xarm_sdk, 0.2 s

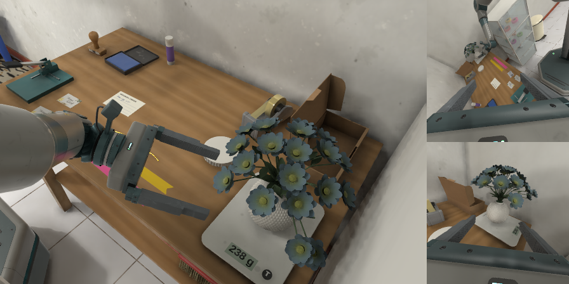R 496 -686 108, 46 -83 -31, -87 -49 0, 128. L 538 26 375, -17 -79 -59, -77 48 -43, 128. Camera 213 -903 583, 56 41 -72, 61 -79 2
right.set_servo_cartesian([496.5, -685.9, 108.3, 179.5, -71.8, -60.3])
right.set_gripper_position(848)
left.set_servo_cartesian([538.5, 25.7, 375.4, -143.7, -43.3, -148.8])
left.set_gripper_position(850)

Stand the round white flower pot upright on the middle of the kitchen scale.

finish()
